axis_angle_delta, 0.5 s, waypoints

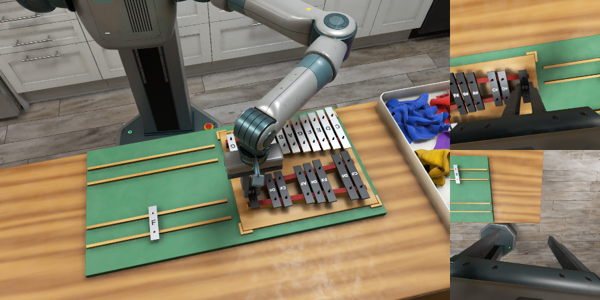R 480 -364 1141, 0 0 -100, 0 -100 0, 128. L 636 330 879, 0 0 -100, 14 -99 0, 21. Base. Camera 1095 259 1727, -57 1 -82, 6 100 -3

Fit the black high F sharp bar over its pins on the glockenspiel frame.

right position: 0.0 0.0 0.0
left position: 0.0 0.1 -1.2; rotation: -0.15 -0.96 0.25 0.1; gripper: 0.0
base: 0.0 0.0 0.0
